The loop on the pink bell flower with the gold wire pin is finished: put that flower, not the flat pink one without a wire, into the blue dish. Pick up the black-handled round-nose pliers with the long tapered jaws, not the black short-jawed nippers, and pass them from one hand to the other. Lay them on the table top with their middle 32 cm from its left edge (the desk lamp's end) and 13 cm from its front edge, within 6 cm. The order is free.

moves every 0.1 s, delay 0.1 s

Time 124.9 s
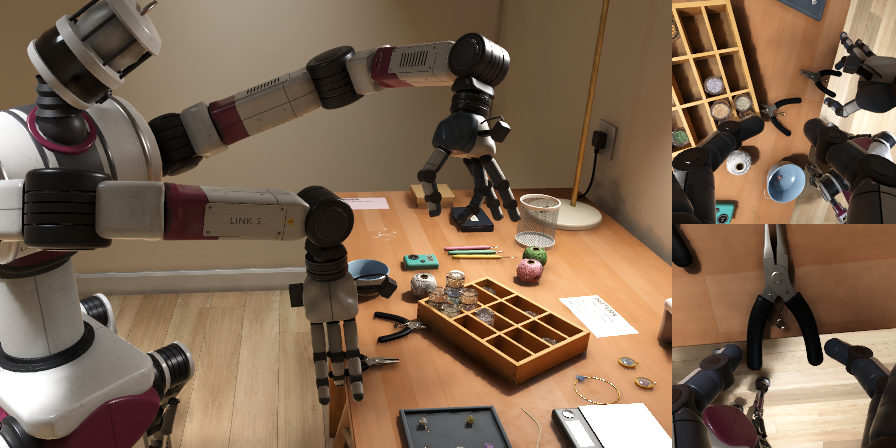C523 R498641450510600499504499400064t500458645i523599633m500539646r477602630e418572429 L542593477481590460408469474031t500525645i523398629m500476647r477398629e500556558

Rt500505500m500495500
Rt500502500i500504497r500499501
Rt500503500i500501499m500494500r500495504
Ri500498501r500494505
Rt500505499i500496504m500494499r500494505
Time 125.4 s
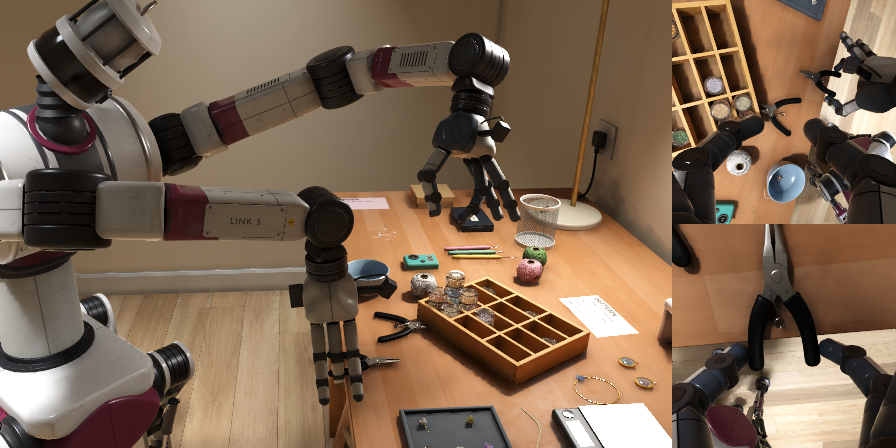C523 R498642450510600499504499400055t500462645i523600632m500534646r477600631e418572429 L542593476481590460408469474031t500525645i523398629m500476647r477398629e500556558

Rt500506499i500494505m500494499r500494505
Rt500506499i500494505r500493505
Rm500495500r500493505
Ri500499500
Rt500502500i500503498m500497500r500498501
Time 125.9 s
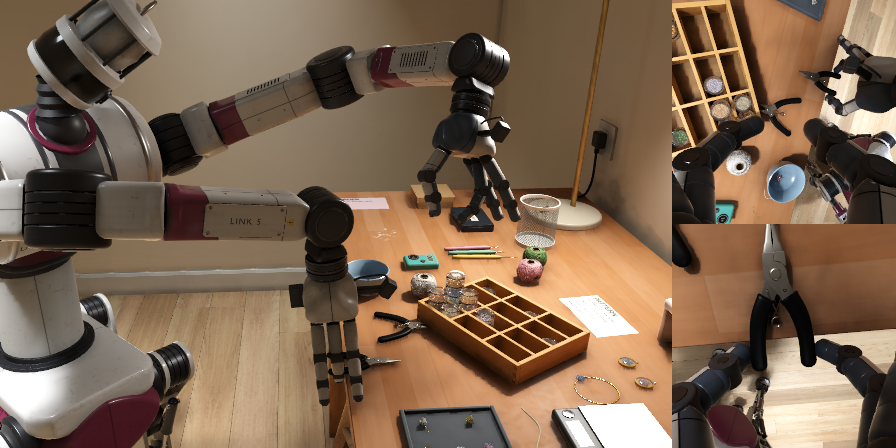C523 R498642450510600499504499400049t500465644i523593637m500532646r477591638e418572429 L542593476481590460408469474031t500525645i523398629m500476647r477398629e500556558

Rm500498500r500502499
Rt500501500i500501499r500504497
Ri500502498m500499500r500505496
Rt500503500i500503497m500497499r500505496
Rt500506499i500501499m500491498r500503498
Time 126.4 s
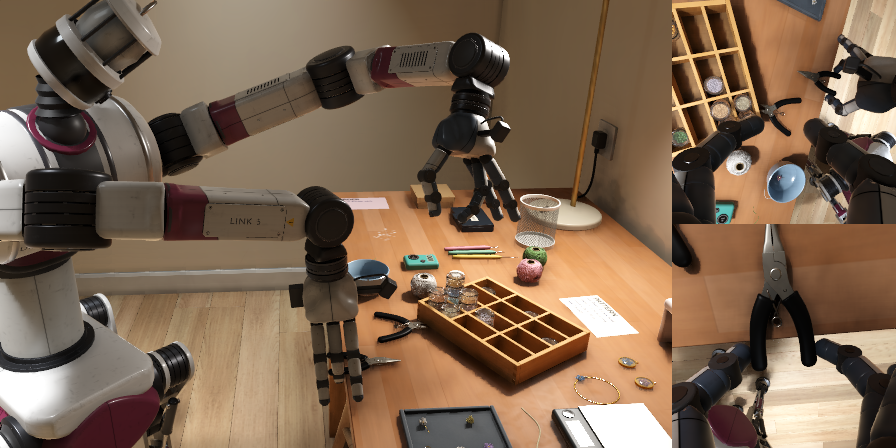C523 R498642450510600499504499400050t500465645i523594636m500533647r477592637e418572429 L542593477481590460408469474031t500525645i523398629m500476647r477398629e500556558

Rt500510499i500495504m500485497r500497503
Rt500511498i500493505m500484496r500493504
Rt500512498i500493504m500483496r500493504
Ri500493504r500494504
Ri500493504r500493504
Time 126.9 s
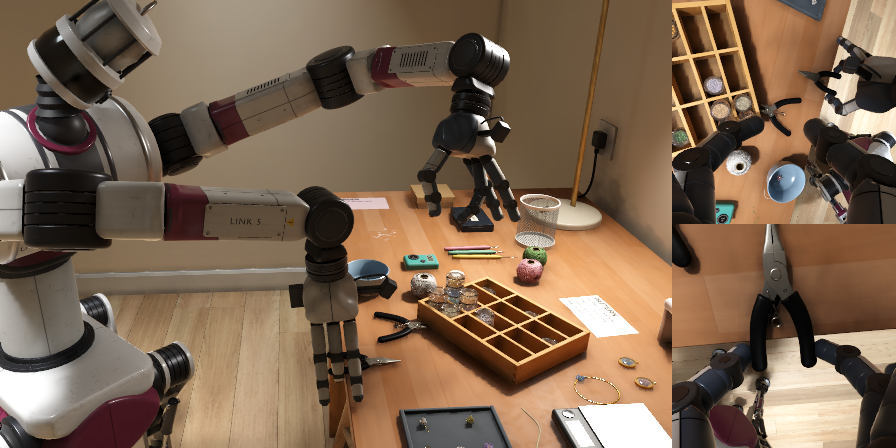C523 R498642450510600499504499400047t500466645i523590639m500531646r477589639e418572429 L542593476481590460408469474031t500525645i523398629m500476647r477398629e500556558

Ri500493504r500493504
Ri500493504
Ri500494503r500495502
hold
hold
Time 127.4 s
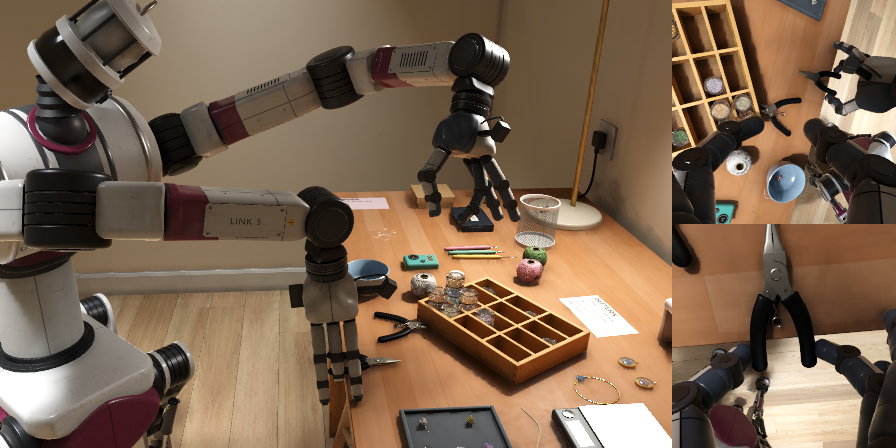C523 R498642450510600499504499400047t500467645i523581644m500531646r477581643e418572429 L542593476481590460408469474031t500525645i523398629m500476647r477398629e500556558

R500498501i500498501r500498501
R500496501
R501494500
R501492499
R502493500500500498500
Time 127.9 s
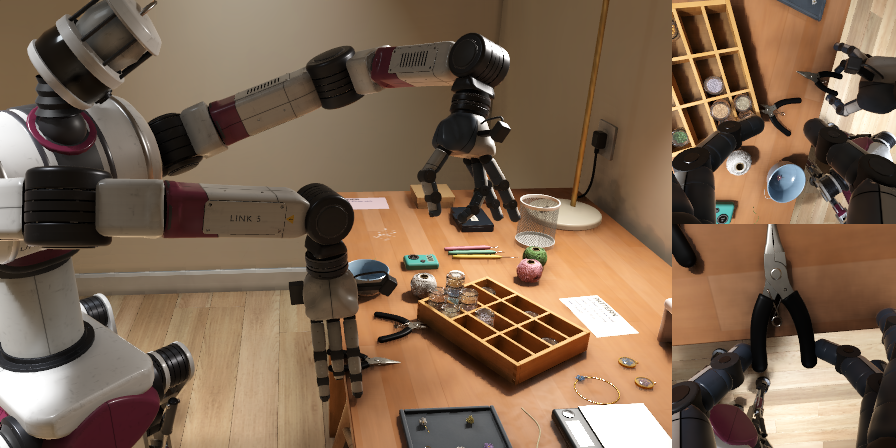C523 R498640450510600499504499400047t500467645i523578645m500531646r477578645e418572430 L542593476481590460408469474031t500525645i523398629m500476647r477398629e500556558

R504495501500500496500
R505496501500500495500
R506497500501500495500
R508497500501500495500
R510498500501500495500
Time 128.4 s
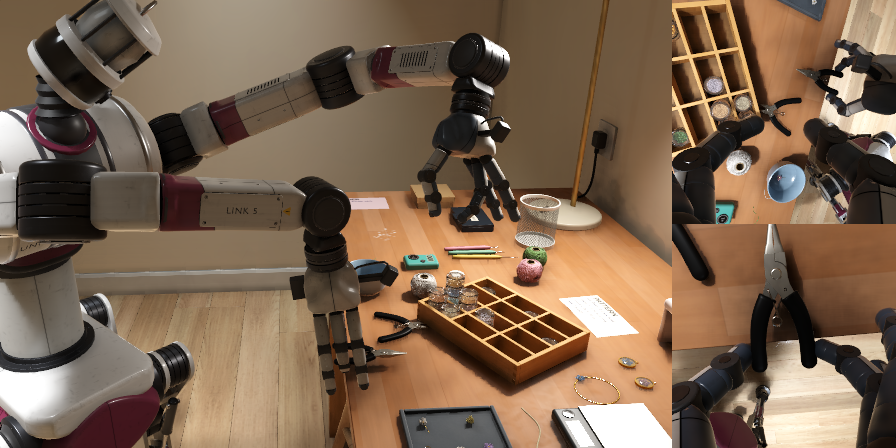C523 R501637450517599500504499400047t500467645i523577645m500531646r477578645e417569428 L542593476481590460408469474031t500525645i523398629m500476647r477398629e500556558

R510499500500500495500e502505499
R510500500500500496500
R508500500500500497500
R506499501500500498500
hold
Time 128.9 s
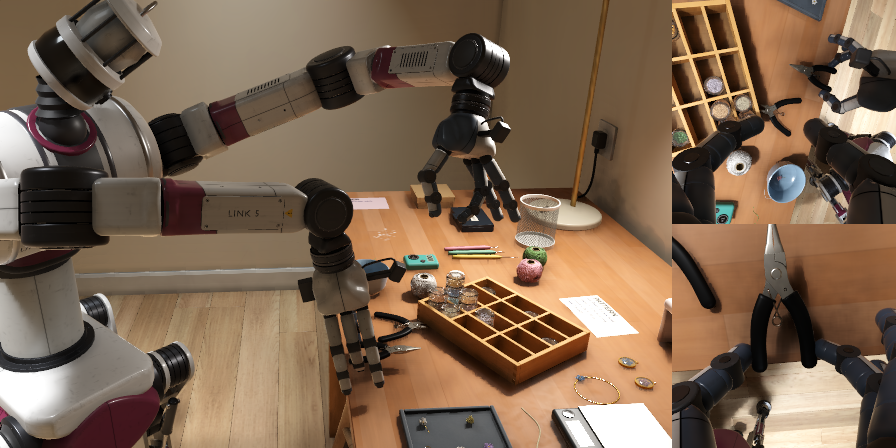C523 R506637450523597500504499400047t500467645i523577645m500531646r477578645e417571429 L542593476481590460408469474031t500525645i523398629m500476647r477398629e500556558

R501500500
hold
hold
R501499500500500498500 L500500499
R502499500501499496500 L500499497
R503499500501499494500 L500499495500500499500
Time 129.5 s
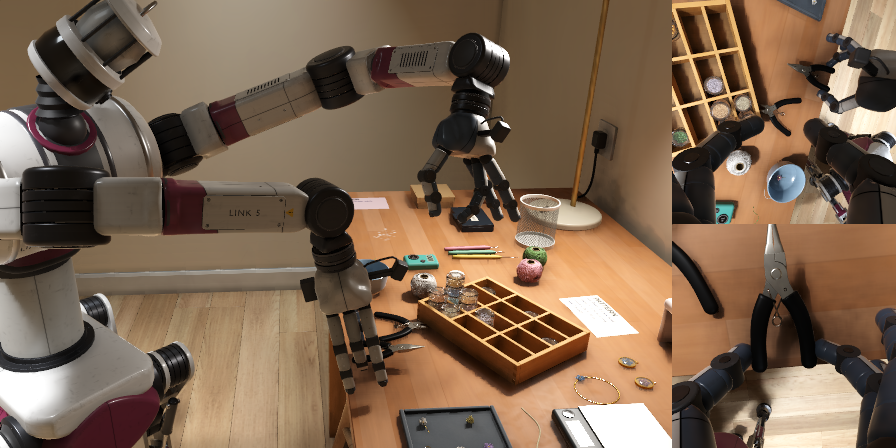C523 R507637451525597500504499400047t500467645i523577645m500531646r477578645e417571429 L542593476481590460408469474031t500525645i523398629m500476647r477398629e500556557

R504498500501499492500 L500499494
R505497500502498490500 L499499494500501499500
R506497500502498489500 L498499492
R506497499502498489500 L498499492
R506497500502498489500 L499499493
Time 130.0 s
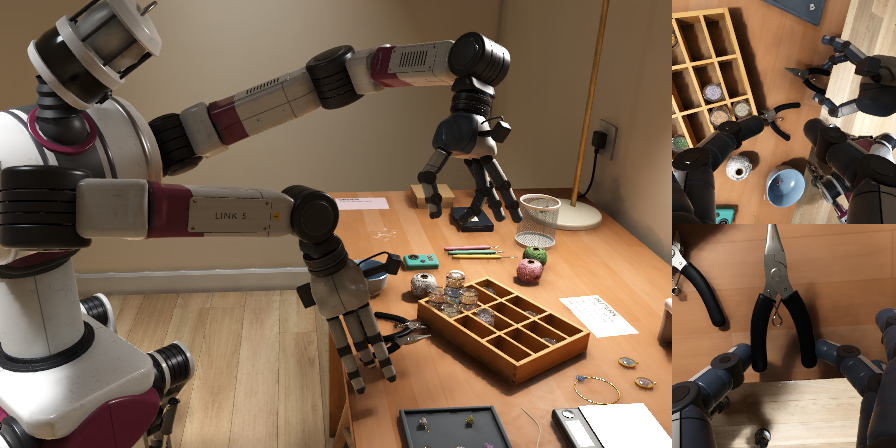C523 R510636451542591503507500400047t500467645i523577645m500531646r477578645e413569421 L541592473482590460408470475031t500525645i523398629m500476647r477398629e500555554

R506497501502498488500 L498500493501501499500
R507496500502498488500 L498500493
R506497500502498489500 L499500493
R506497500502498489500 L499500494
R506497501502498488500e494502490 L499501494500501499500
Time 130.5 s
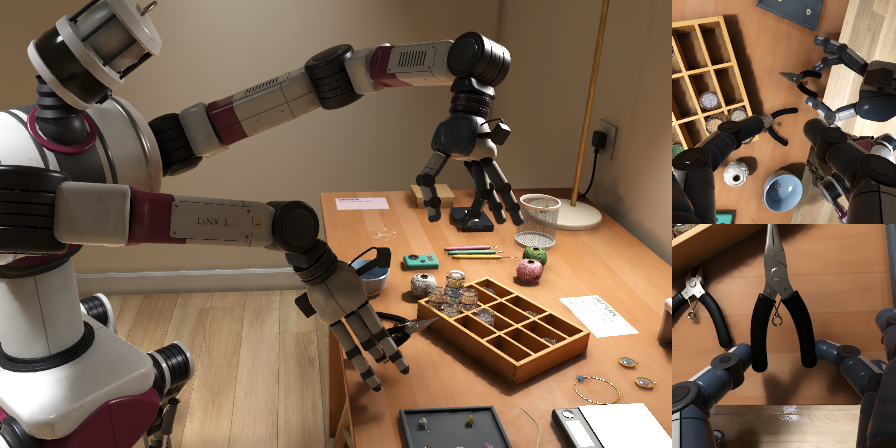C523 R513634451558581507510501401047t500467645i523577645m500531646r477578645e410567416 L541592469482590461407471475031t500525645i523398629m500476647r477398629e499555551

R506496500502499488500 L499500494
R505497500502498489500 L498500494
R505497500502498489500 L498501495
R505497500503498488500 L498501495500501499500
R505497502503498488500 L497500495
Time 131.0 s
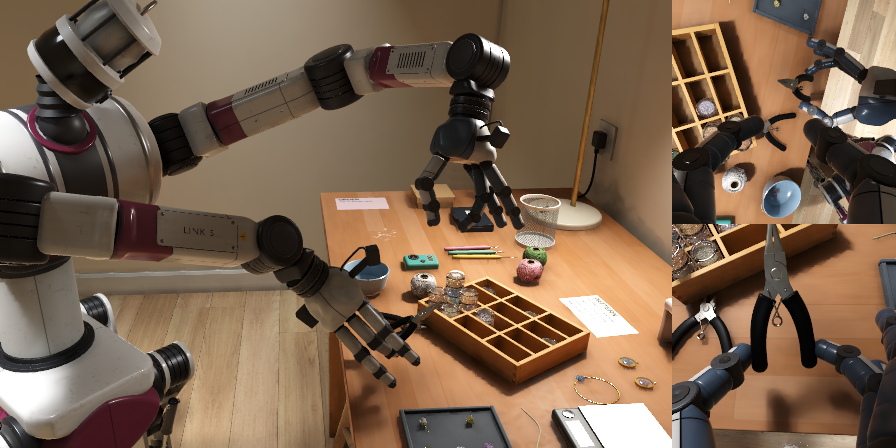C523 R517632451573567512514502401047t500467645i523577645m500531646r477578645e407568412 L540592466483591461407472476031t500525645i523398629m500476647r477398629e499554549

R506497501503499489500 L497500495
R506497501502499489500e495531486 L497500496
R506497500502498488500e493540484 L498501496
R506497500503498488500e492545486 L498502495
R506496500503499488500e492546490 L497503495
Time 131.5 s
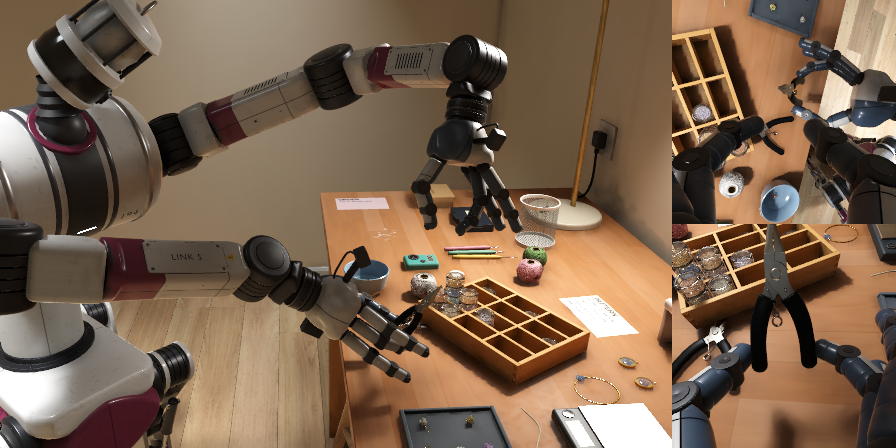C523 R521630452586548517518503402047t500467645i523577645m500531646r477578645e403585404 L538593464483591462406473477031t500525645i523398629m500476647r477398629e499554547

R506496501502499488500e493547495 L497504496
R506497500502499488500e492547498 L498505497
R506498500503498488500e492547502 L498506497
R506498501503498488500e492546506 L498506497
R506498501503499488500e493545510 L498506497
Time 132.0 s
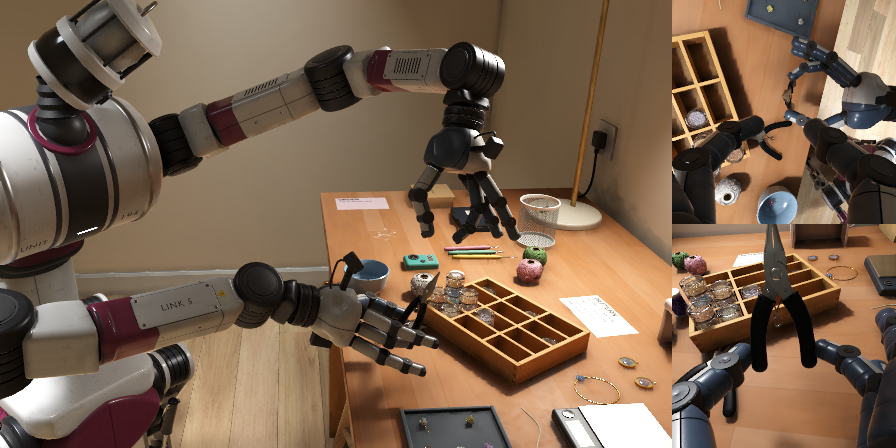C523 R524628452593528522522503402047t500467645i523577645m500531646r477578645e399608404 L537595462483591462406473477031t500525645i523398629m500476647r477398629e499555547

R505498502502499489500e494544514 L498506497
R505499501502499490500e494540516 L498505498
R504499500502499493500e495530514 L498504499
R502500499501500495500 L499503499
hold
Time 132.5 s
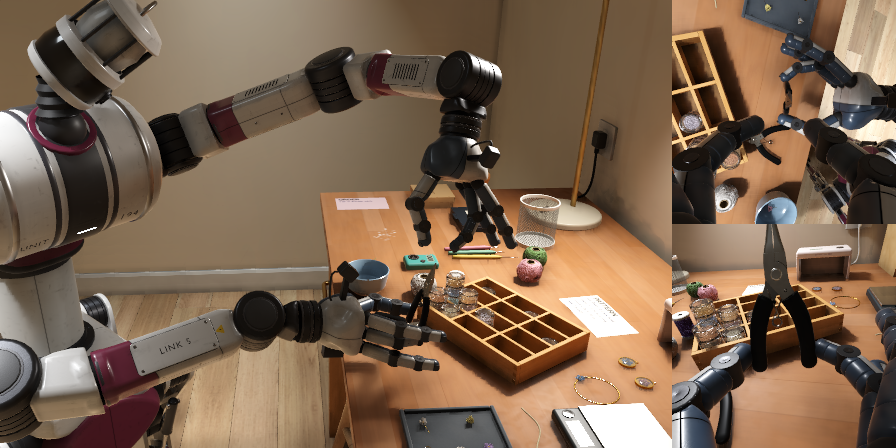C523 R527627452596512524524502403047t500467645i523577645m500531646r477578645e397625410 L536598461483591462406473477031t500525645i523398629m500476647r477398629e500555547

hold
R500499501 L499500500
hold
hold
L500501500t500496500m500504500
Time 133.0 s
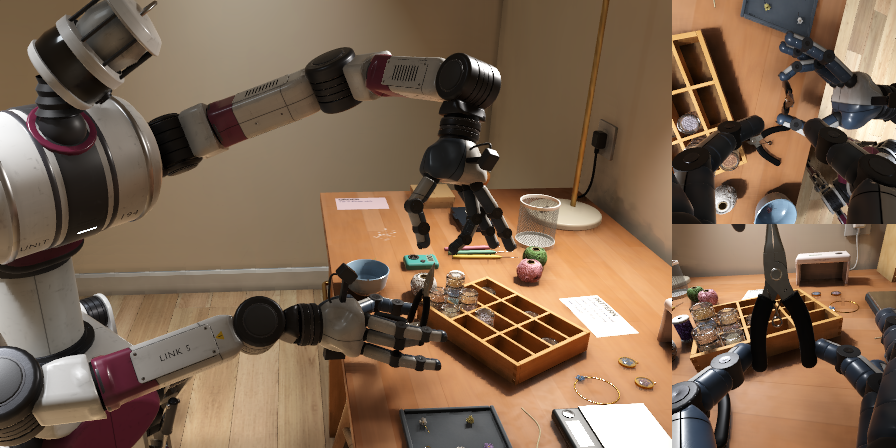C523 R527627452597511524524502403047t500467645i523577645m500531646r477578645e397626411 L536598460483591462406473477031t500525645i523398629m500476647r477398629e500555548

L499503499500500499500t500497499m500504499r500501501
L499505497501499498500t500493498i500504503m500509497r500503502e500502502
L498507497t500498500i500499500m500501500r500500501e501504502
L498508496501499498500t500496499i500501501m500505499r500501501
L498508496501499498500t500500501i500498498m500498502r500498499
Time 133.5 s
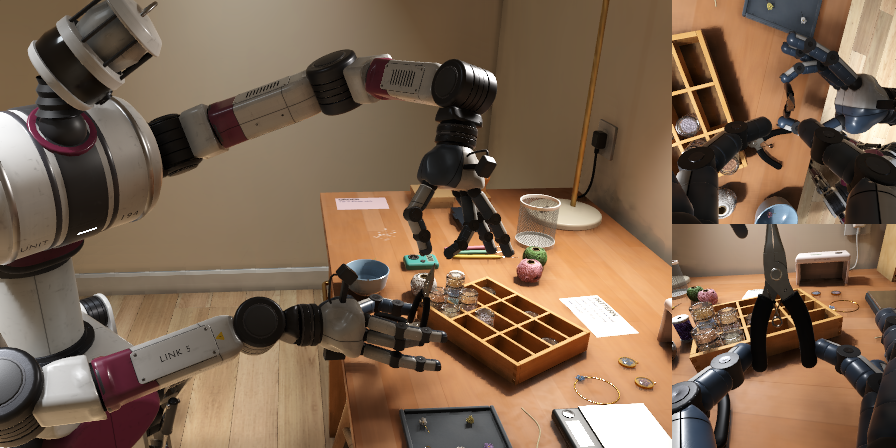C523 R527627452597511524524502403047t500467645i523577645m500531646r477578645e397626411 L535601459486592462406476476021t500521644i523398630m500482645r477398630e500556548

L497509496501499497500t500497499i500500501m500504499r500500501
L497510497501498497500t500501501i500499499m500498501r500499499
L497509497
L496509495501499498500
L496510494501499497500
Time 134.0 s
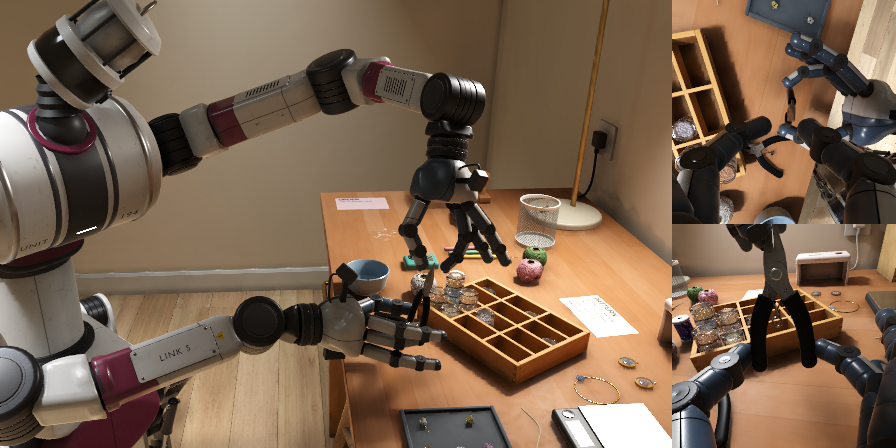C523 R527627452597511524524502403047t500467645i523577645m500531646r477578645e397626411 L534606457491593464406480473021t500521645i523398629m500482646r477398629e500556548

L497509495501498497500
L497508496
L497507496501499498500
L497506497
L498504498
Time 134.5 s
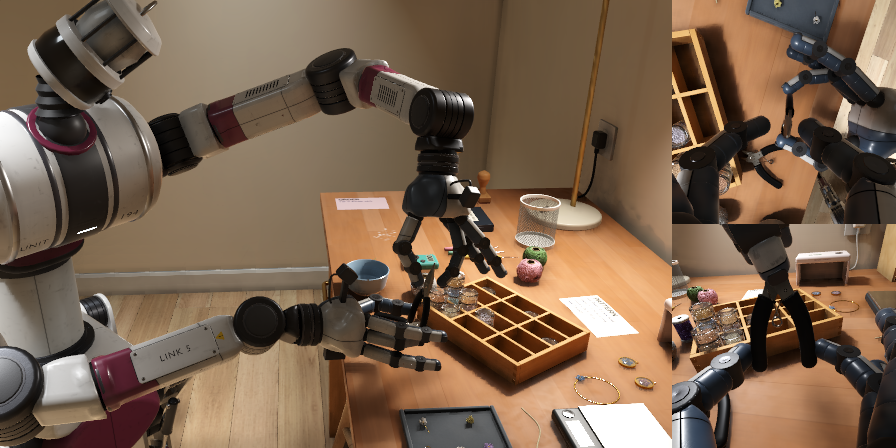C523 R527627452597511524524502403047t500467645i523577645m500531646r477578645e397626411 L532610455496594465406485471022t500521645i523398629m500481646r477397629e500556548

hold
hold
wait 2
L499501501t500494500m500504500
hold
Lm500504500
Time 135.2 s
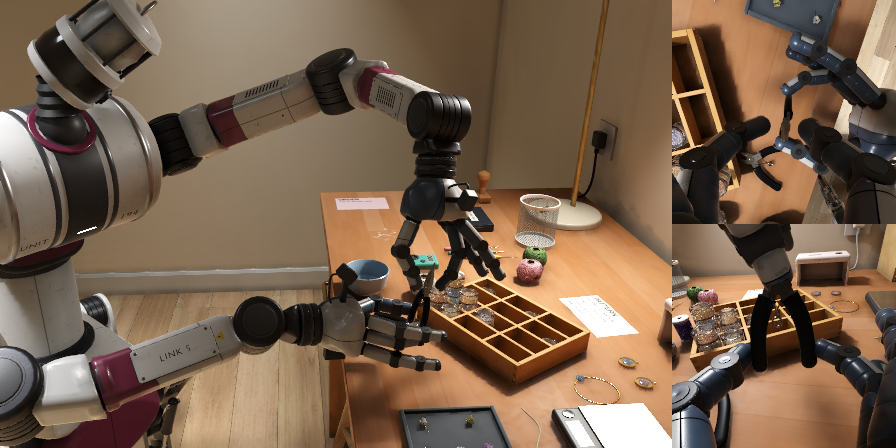C523 R527627452597511524524502403047t500467645i523577645m500531646r477578645e397626411 L532611455496594465406485471018t500519645i523398629m500483646r477397629e500556548

L500500500t500494500m500504500
Lt500494500m500504500
Lt500494500m500504500
Lt500494500m500505500
Lt500497500m500505500
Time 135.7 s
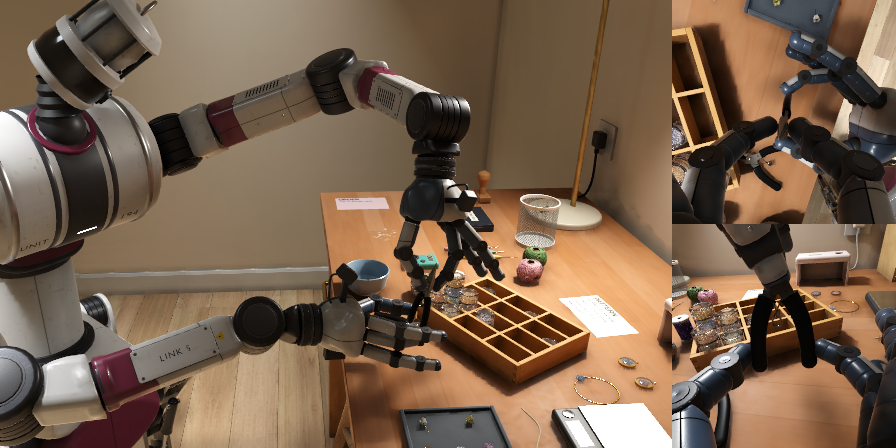C523 R527627452597511524524502403047t500467645i523577645m500531646r477578645e397626411 L532611455496594465406485471006t500512645i523398629m500488646r477397629e500556548

Lt500495497i500501501m500508496r500502502
Lt500489494i500504504m500517491r500505505
Lt500484491i500506505m500523487r500506505
Li500506505r500506505
Rt500509498m500487497 Li500506505r500506505
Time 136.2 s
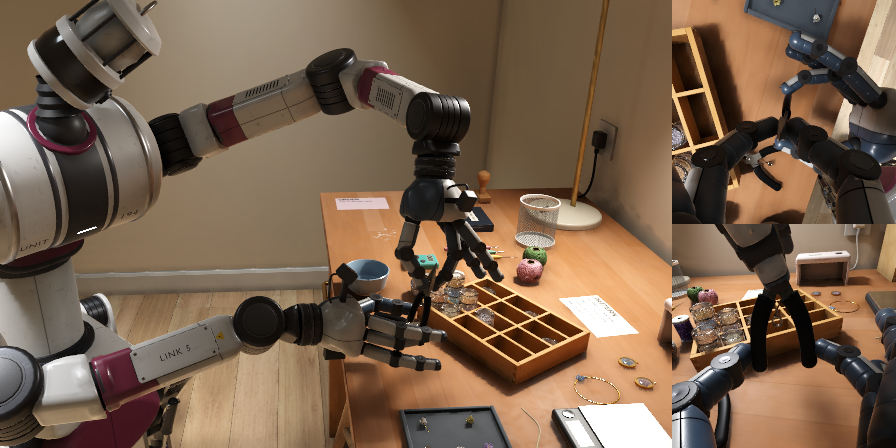C523 R527627452597511524524502403047t500467645i523577645m500531646r477578645e397626411 L532612455496594465406485471002t500509644i523402633m500490646r477402633e500556548

Rt500503500m500496500 Lt500485493i500506505r500506505
Rt500499500m500501500 Li500507505r500507505
Rt500498500m500502500
Rt500497500m500503500
Rt500496500m500503500 Li500504503r500503502
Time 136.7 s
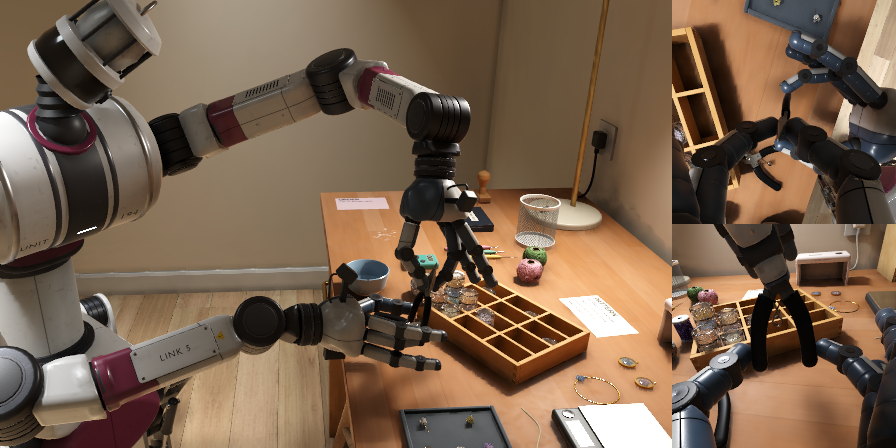C523 R527627452597511524524502403051t500465645i523577645m500534647r477578645e397626411 L532612455496594465406485471002t500509644i523410639m500490646r477410639e500556548

Rt500488500i500512494m500511500r500512494 Li500505503r500504502
Rt500484499i500516491m500515499r500517491
Ri500516491r500518489 Li500500499
Rt500494500i500513491m500505500r500512492 Li500501500r500503502
Rt500499500i500510492r500508493 Li500502501r500504502
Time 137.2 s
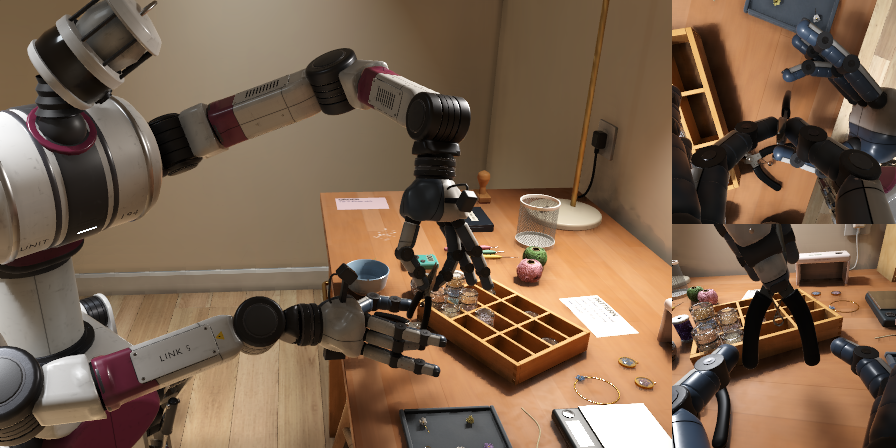C523 R527627452597511524524502403079t500451645i523591638m500548646r477594637e397626411 L532611455496594465406485471002t500509644i523416642m500490646r477415642e500556548

Rr500507494 Li500505503
Rm500499500
Ri500504496m500499500
Li500501500r500502501
hold
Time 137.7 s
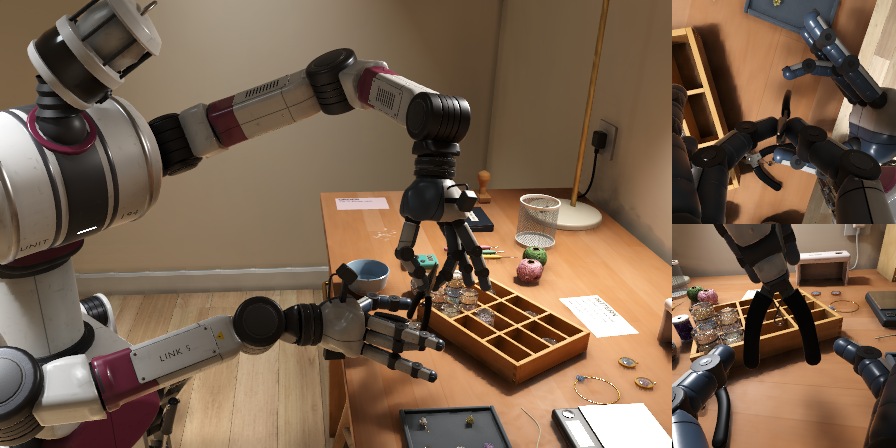C523 R527627452597511524524502403080t500450645i523598633m500548646r477603629e397626411 L532611455496594465406485471002t500509644i523420645m500490646r477419644e500556548

R496499499
R491498497e492507496 Li500502501
R485497495i500504496e487511494
R481495494e484513493
R477494494e481515493
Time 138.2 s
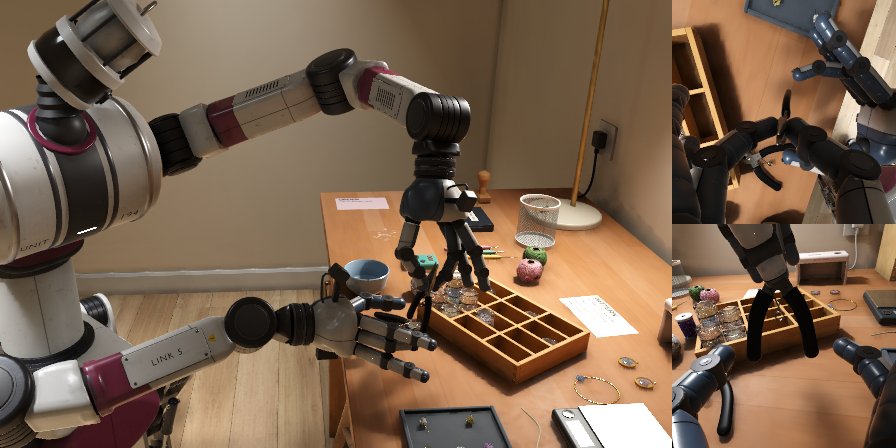C523 R523626451597511524524502403080t500450645i523598633m500548646r477603629e394629409 L532612455496594465406485471002t500509644i523421645m500490646r477421645e500556548

R474494493e478516493
R473494493i500504496e477513491
R473494493
R473494493
R474493493
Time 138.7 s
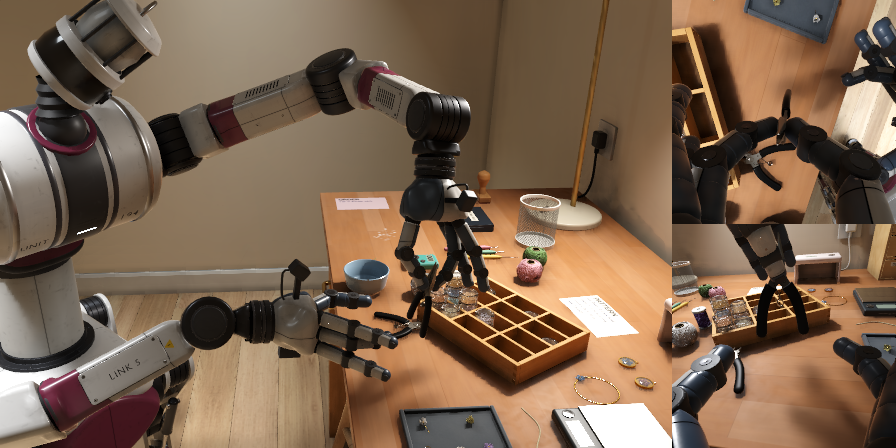C523 R509623448597511524524502403080t500450645i523597634m500548646r477603629e382635405 L532611455496594465406485471002t500509644i523422645m500490646r477421645e500556548

R476494493
R479495494i500504497
R484496496
R489497498
Ri500504496
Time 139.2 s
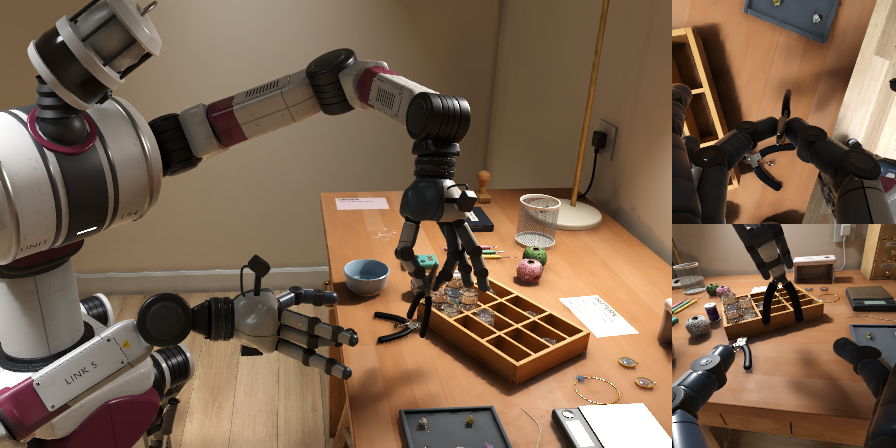C523 R497620445597511524524502403080t500450645i523598633m500548646r477603629e373637400 L532611455496594465406485471002t500509644i523422645m500490646r477421645e500556548

hold
R500500500i500504497
Ri500503498
Ri500504497 L500499501
Ri500501499 L500497503500500499500
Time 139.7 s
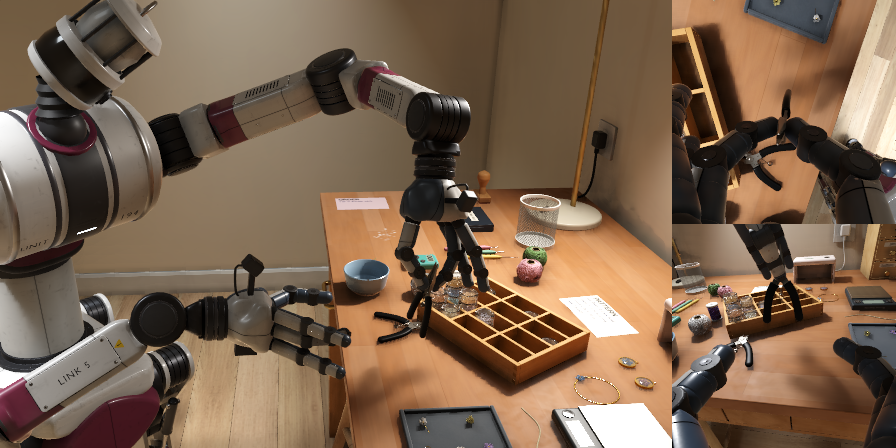C523 R496619445597511524524502403080t500450645i523601630m500548646r477603629e371637399 L532611455496594465406485471002t500509644i523422645m500490646r477421645e500556548

L500493507500501499500
L500489511499503499500
L499487515499504499500e501503516
L499487519500505498500e502508520
L499489523500506498500e502510523
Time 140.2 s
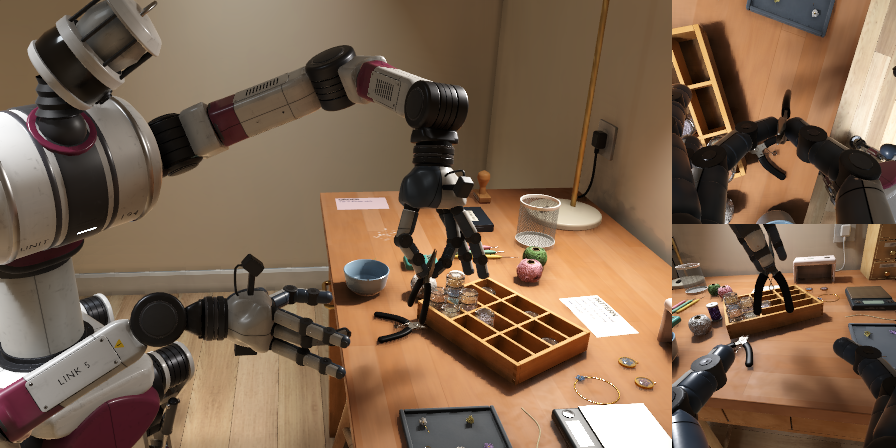C523 R496619445597511524524502403080t500450645i523602629m500548646r477603629e371637399 L531607460496593464404487475002t500509644i523422645m500490646r477421645e500557555

L499492525499508497500e502512525
L499495527499509497500e502514525
L500498527499509497500e501515525
R500500500 L500498527499509497500e500515524
L500496528499509497500e499515523
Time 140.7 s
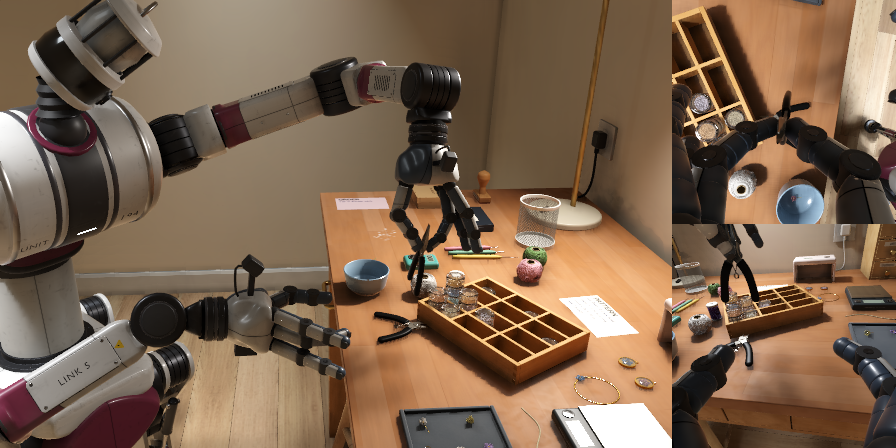C523 R496620445596511524524502403080t500450645i523602629m500548646r477603629e371637399 L531604472496593463401492488001t500509644i523422645m500490646r477421645e501562566

L500498529499509497500
L500499529499510497500
L500498530499510497500
L500497530499509497500e495511521
L500497530500509497500e495514520
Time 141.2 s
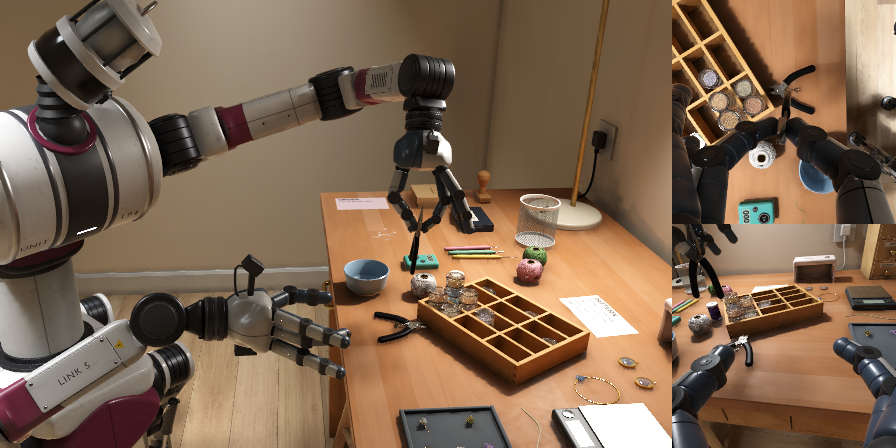C523 R496619445597511524524502403080t500450645i523602629m500548646r477603629e371637399 L532602488496592461400498506001t500509644i523422645m500490646r477421645e499568580

L500499529500509497500
L500499528499509496500
L500499527499509497500
L501500527499509497500
L501501528499509497500
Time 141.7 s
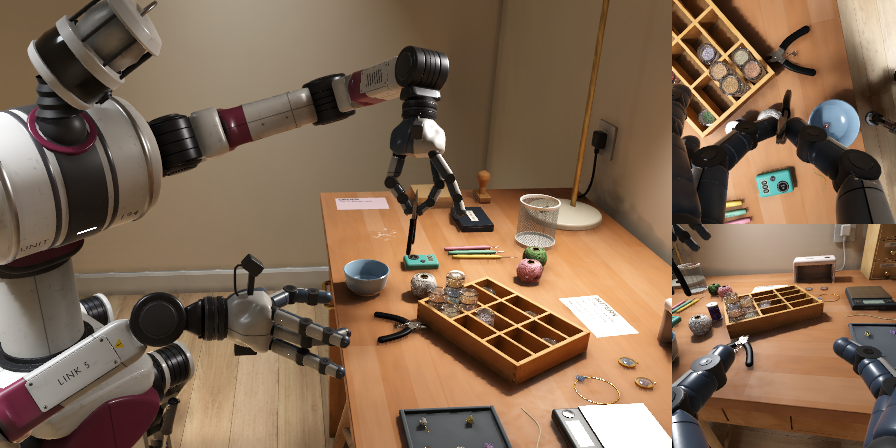C523 R496619445597511524524502403080t500450645i523602629m500548646r477603629e371637399 L532601505495592460403505524001t500509644i523422645m500490646r477421645e495575593

L501502529499509497500
L500504528499509497500
L500507528500509497500
L500507528500508497500
L500507527499508497500
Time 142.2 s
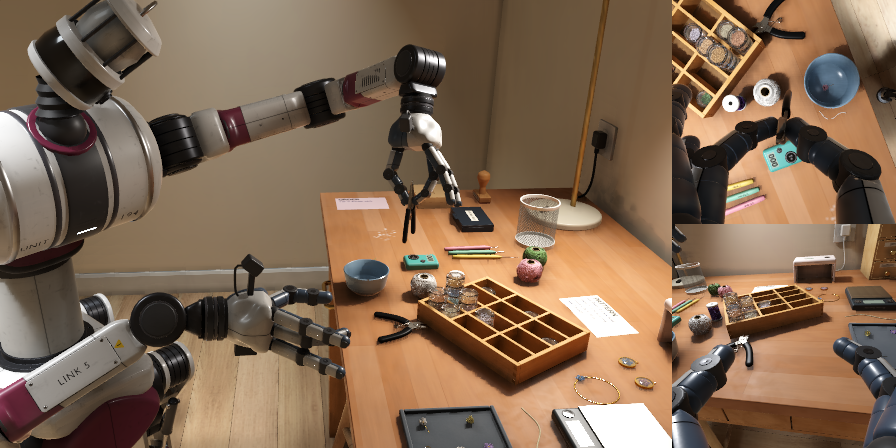C523 R496619445597511524524502403080t500450645i523602629m500548646r477603629e371637399 L532604520494591459409512540001t500509644i523422645m500490646r477421645e489579603

L500507527499509497500
L500507527499509497500
L499509526499508497500
L499510526499508497500
L500511526499509497500
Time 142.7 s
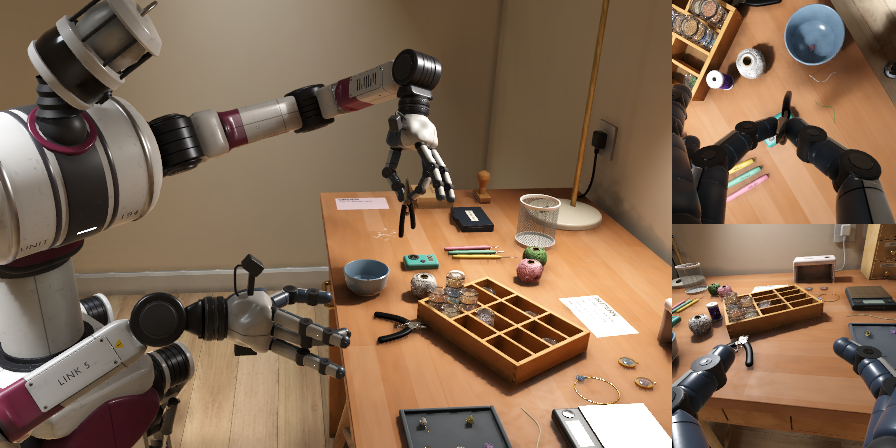C523 R496619445597511524524502403080t500450645i523602629m500548646r477603629e371637399 L532607533493590458416518552001t500509644i523422645m500490646r477421645e484583609

L500511526499509496500
L498511525499507496500
L497513524498505495500
Re500500500 L497516522496504494500e478509518
L497518521495504494500
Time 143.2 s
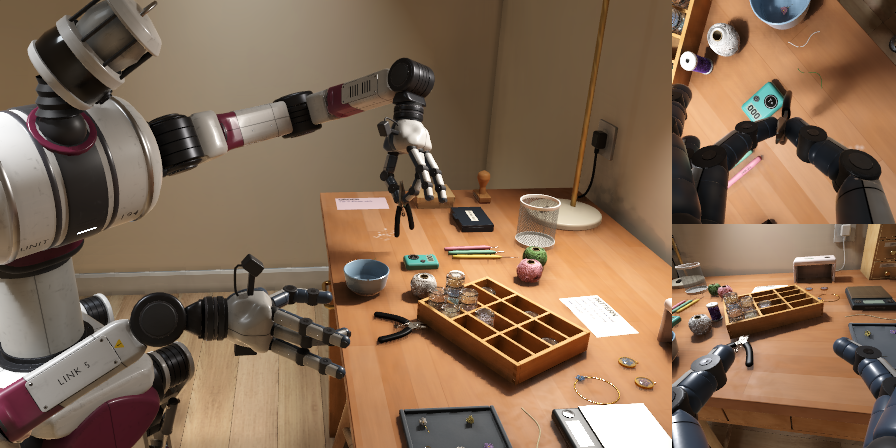C523 R496619445597511524524502403080t500450645i523602629m500548646r477603629e371637399 L532614547494590456426526562001t500509644i523422645m500490646r477421645e477589617

L497518519496503495500
L497516515496503495500
L498513511497502496500
L499509508498501498500
hold
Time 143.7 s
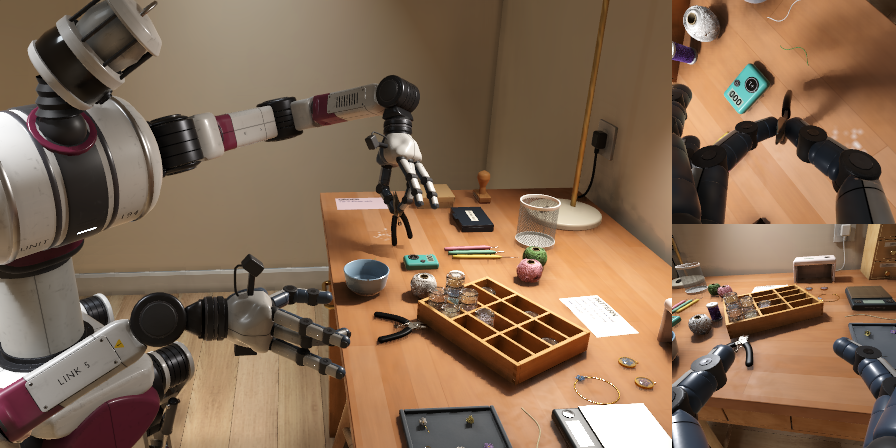C523 R496619445597511524524502403080t500450645i523602629m500548646r477603629e371637399 L531622556500586449432537563001t500509644i523422645m500490646r477421645e466593625

Lt500486494m500523488
hold
hold
L499501501499500498500
L497502501497500497500
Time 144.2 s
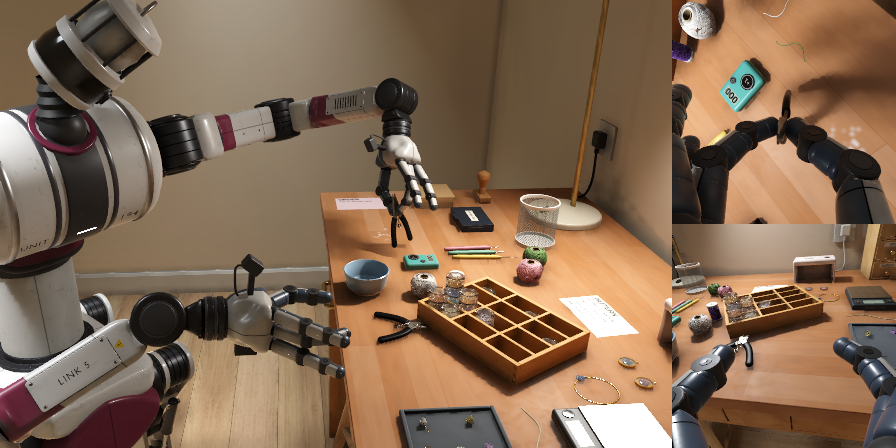C523 R496619445597511524524502403080t500450645i523602629m500548646r477603629e371637399 L531624557500586448433538563002t500509645i523422645m500490646r477421645e465594626

L496504502495500496500
L496505503494500494500
L495506505493500493500
L495507506492500493500
L495508505492500492500
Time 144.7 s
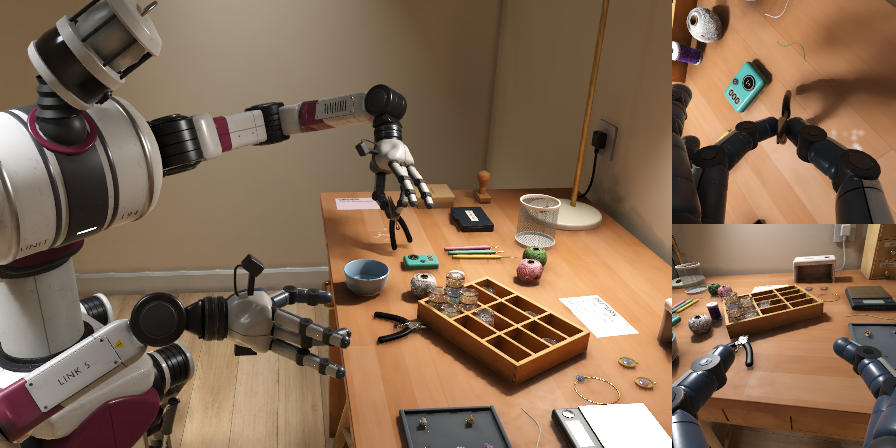C523 R496619445597511524524502403080t500450645i523602629m500548646r477603629e371637399 L529626558508580441437550560002t500509645i523422645m500490646r477421645e458597629

L496507504491500492500e477507508
L496507505491500492500e476504508
L495507506492500492500
L495507505492500492500
L495507504491500492500e478509504
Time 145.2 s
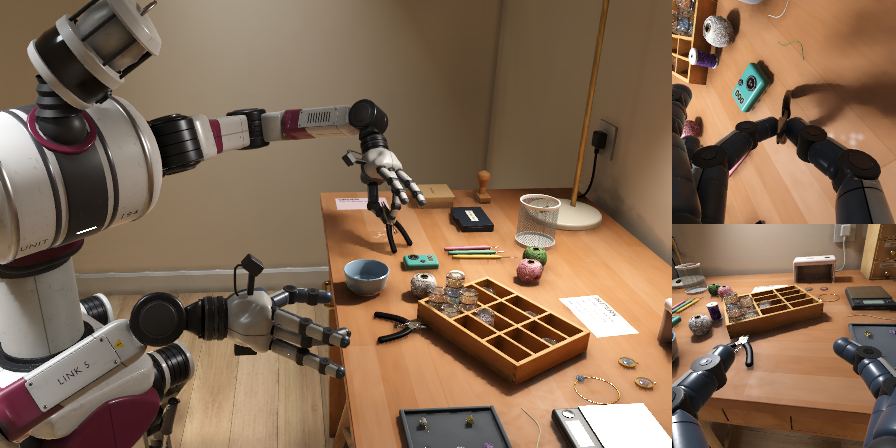C523 R496619445597511524524502403080t500450645i523602629m500548646r477603629e371636399 L527629560518568429445567550002t500509645i523422645m500490646r477421645e446602633

L496507504491500492500e479505504
L497507505492500492500
L498507505492500492500
L498506504493500493500e485511500
L497504502495500495500e489502501
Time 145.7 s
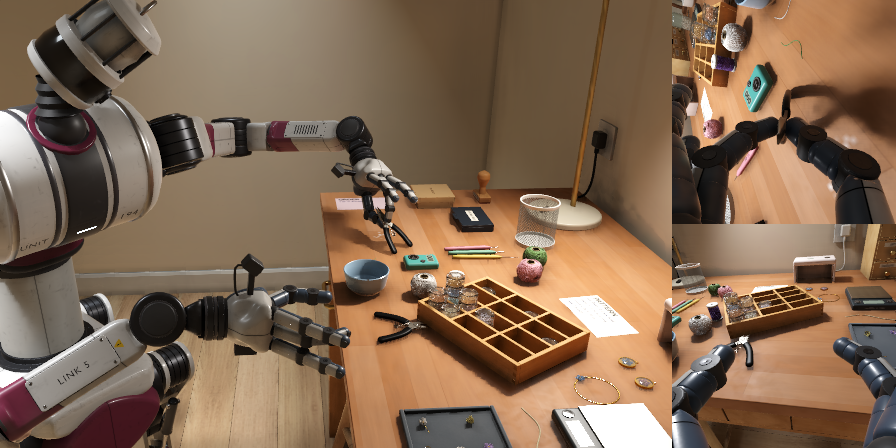C523 R496619445597511524524502403080t500450645i523602629m500548646r477603629e371636399 L526632562527553420456581539002t500509645i523422645m500490646r477421645e435608635

L497503501497500497500e493500501
L499502500
hold
hold
hold
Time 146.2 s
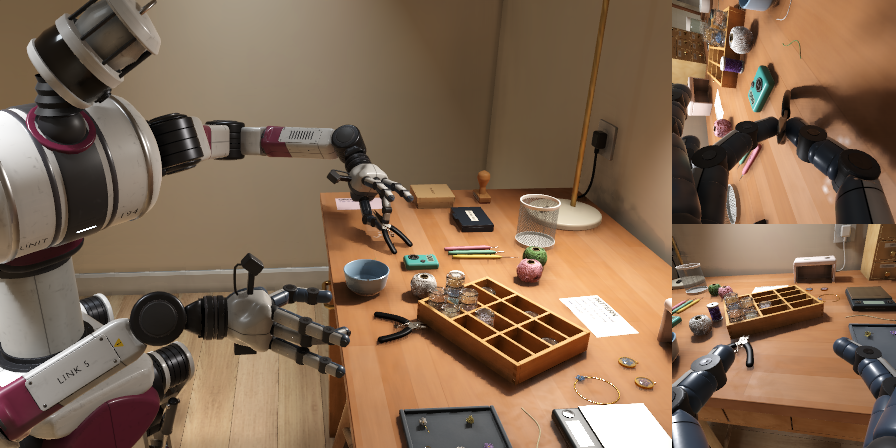C523 R496619445597510524524502403080t500450645i523602629m500548646r477603629e371636399 L525634562530547417461585534002t500509645i523422645m500490646r477421645e432609635

Lt500489495m500518492
Lt500496499m500506498
Lt500501500m500499500
Lt500502500m500498500
Lt500503499m500497499
Lt500504499m500496499
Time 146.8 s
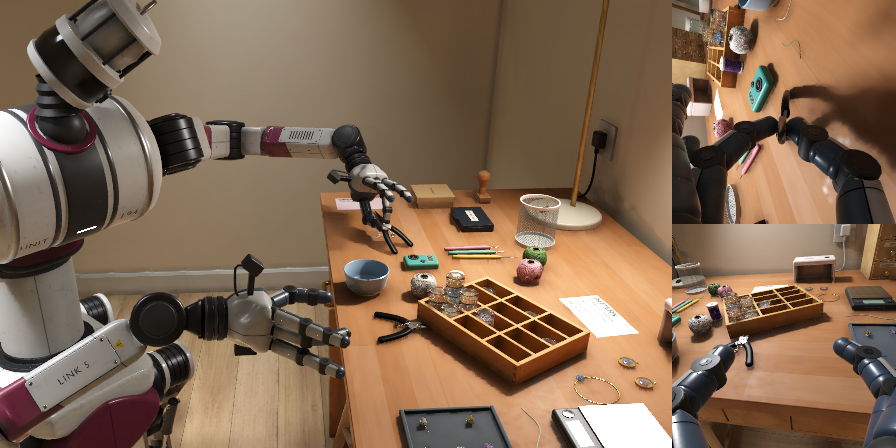C523 R496619445597511524524502403080t500450645i523602629m500548646r477603629e371636399 L525634562530547417461585534006t500511645i523422645m500487646r477421645e432609635

Lt500510499i500488493m500493500r500489494
Lt500508500i500486492m500496501r500486492
Li500484491m500497501r500486492
Li500485490r500489492
Li500489492r500491493
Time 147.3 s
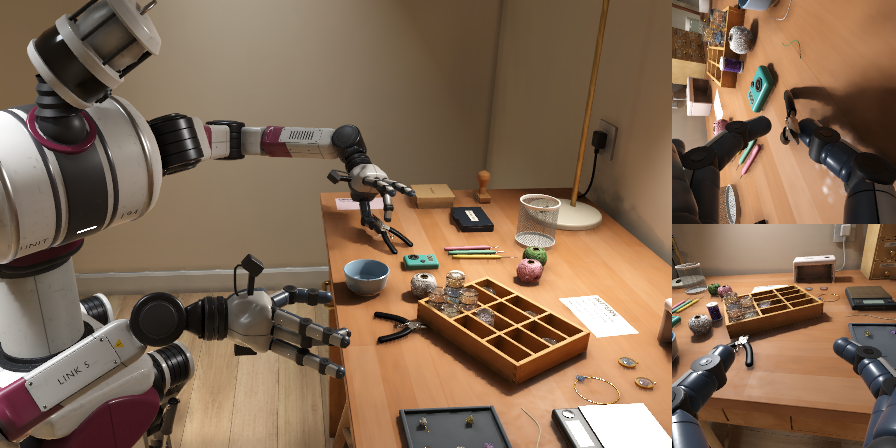C523 R496619445597511524524502403080t500450645i523602629m500548646r477603629e371636399 L525634562530547417461585534020t500520645i523409638m500482646r477409638e432609635

Li500493494r500492494
Lr500494495
Li500498498
Li500497497
hold
L500501500
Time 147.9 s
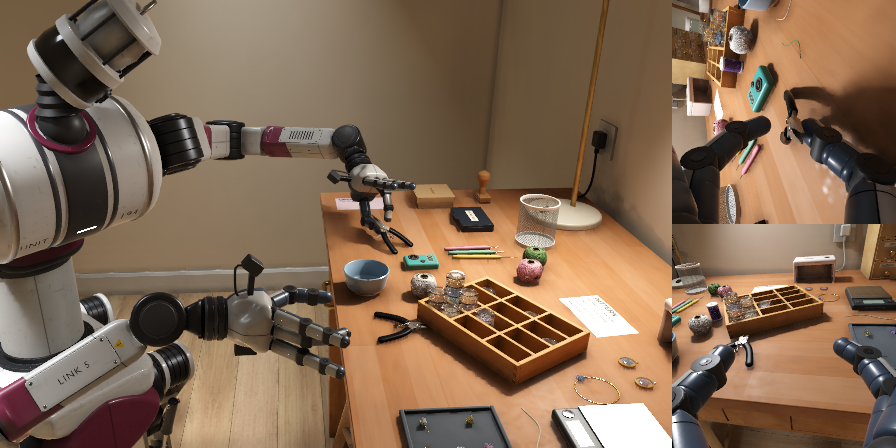C523 R496619445597511524524502403080t500450645i523602629m500548646r477603629e371636399 L525634562530547417461585534021t500521645i523400631m500482647r477398630e432609635

L500502500501500501500
L500502501502500502500
L500503502503500503500
L498503503504500504500
L497503503505500504500
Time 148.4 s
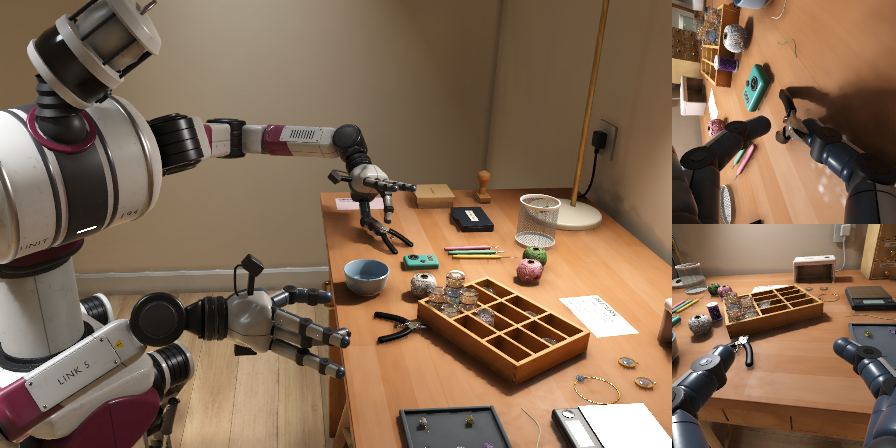C523 R496619445597511524524502403080t500450645i523602629m500548646r477603629e371636399 L525635563528551419458583537021t500521645i523400631m500482647r477398629e433606636

L496503503505500504500
L494503504504500505500
L493502505504500505500
L493502505505500504500
L493501506505500504500
